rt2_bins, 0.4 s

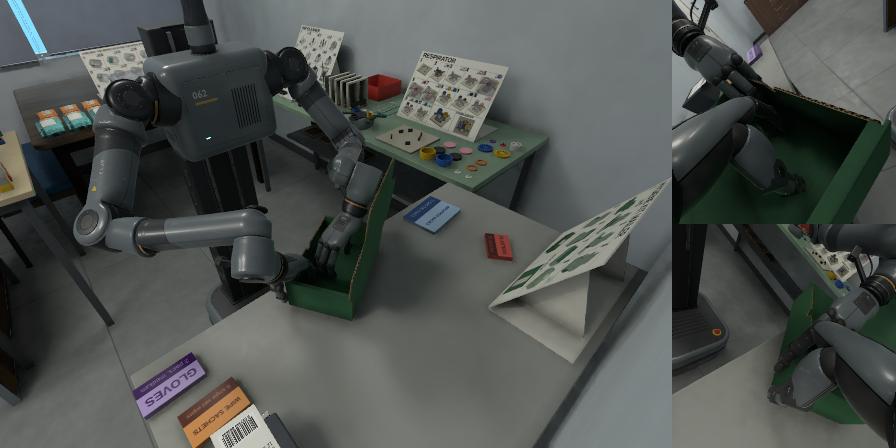R 511 -111 834, 0 0 -100, -39 92 0, 27, tips 18 22 124, 24 57 125, 6 75 124, -15 76 121. L 492 43 820, 1 2 -100, -11 99 2, 70, tips 17 -4 123, 27 -89 125, 6 -92 125, -16 -89 121. Base. Camera 1012 -361 1458, -62 48 -62, 64 77 -4

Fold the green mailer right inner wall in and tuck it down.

0 128 128 128 128 128 128 255 131 156 118 128 116 122 128 120 126 128 123 127 128 128 128 128 128 128 73 128 128 128 128 128 128 128 129 128 128 128 128 128 128 128
